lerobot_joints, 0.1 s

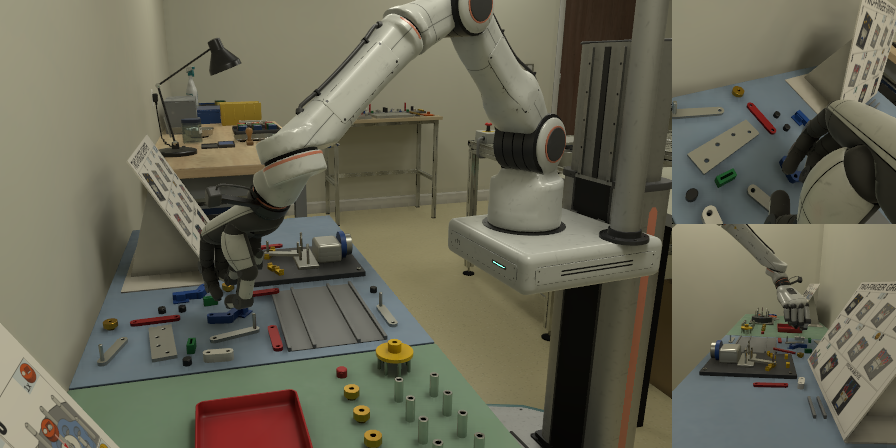R joints -22 38 89 -64 67 102, 715 123 879, 11 5 -99, 36 -93 0, 11, tips 24 42 155, 25 89 157, 9 62 105, -14 57 94, -30 55 84. Torso joints 505. Base. Camera 804 1018 1264, -29 -92 -28, -95 31 -2
{"j1.pos": -22.1, "j2.pos": 37.9, "j3.pos": 88.8, "j4.pos": -64.0, "j5.pos": 66.5, "j6.pos": 102.4, "grip.pos": 8, "thumb_x.pos": 24.3, "thumb_y.pos": 42.4, "thumb_z.pos": 154.8, "index_x.pos": 24.8, "index_y.pos": 88.6, "index_z.pos": 156.6, "middle_x.pos": 9.0, "middle_y.pos": 61.6, "middle_z.pos": 105.2, "ring_x.pos": -13.8, "ring_y.pos": 57.4, "ring_z.pos": 93.9, "little_x.pos": -30.4, "little_y.pos": 55.1, "little_z.pos": 84.2, "t1.pos": 505.5, "forward.pos": 0.0, "left.pos": 0.0, "turn_left.pos": 0.0}

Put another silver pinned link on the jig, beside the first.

{"j1.pos": -22.4, "j2.pos": 40.1, "j3.pos": 86.4, "j4.pos": -63.9, "j5.pos": 69.1, "j6.pos": 103.5, "grip.pos": 7, "thumb_x.pos": 24.4, "thumb_y.pos": 43.8, "thumb_z.pos": 154.3, "index_x.pos": 24.8, "index_y.pos": 88.6, "index_z.pos": 156.7, "middle_x.pos": 8.7, "middle_y.pos": 62.0, "middle_z.pos": 105.1, "ring_x.pos": -13.9, "ring_y.pos": 57.8, "ring_z.pos": 94.1, "little_x.pos": -30.2, "little_y.pos": 54.4, "little_z.pos": 83.5, "t1.pos": 505.5, "forward.pos": 0.0, "left.pos": 0.0, "turn_left.pos": 0.0}
